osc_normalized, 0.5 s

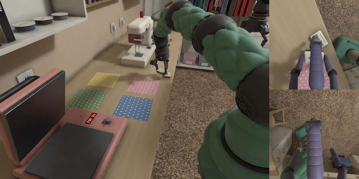R 410 -397 234, 0 0 -100, 0 -100 0, 102. L 697 -89 55, 7 -23 -97, -69 -72 12, 63. Camera -76 531 553, 73 -39 -56, -47 -88 0

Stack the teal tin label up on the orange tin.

[0.000, 0.000, 0.000, 0.000, 0.000, 0.000, -1.00, -0.034, -0.205, 0.004, -0.005, -0.002, -0.240, -0.04]
